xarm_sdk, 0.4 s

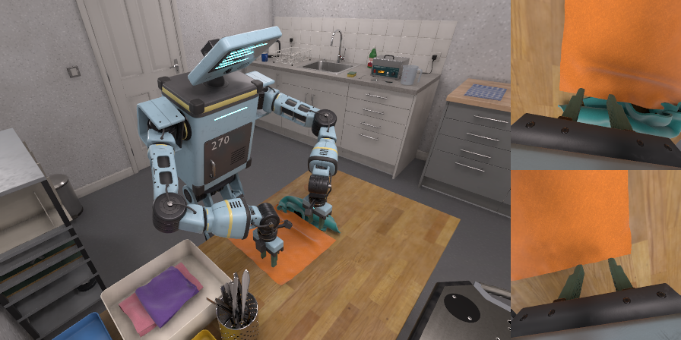R 459 -164 816, 1 0 -100, 100 -8 2, 45. L 482 105 819, -1 5 -100, -100 5 1, 42. Base. Camera 930 -661 1651, -61 58 -54, 71 70 -4
right.set_servo_cartesian([459.0, -164.0, 816.1, 179.1, 0.0, 85.5])
right.set_gripper_position(348)
left.set_servo_cartesian([482.1, 105.5, 818.9, 179.3, 2.8, -92.9])
left.set_gripper_position(321)
base.move(0.0, 0.0, 0.0)

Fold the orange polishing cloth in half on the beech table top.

right.set_servo_cartesian([521.5, -161.0, 795.2, 180.3, 0.3, 84.1])
right.set_gripper_position(387)
left.set_servo_cartesian([538.3, 97.8, 794.2, 179.6, 0.8, -93.9])
left.set_gripper_position(352)
base.move(-0.1, -0.2, 0.0)
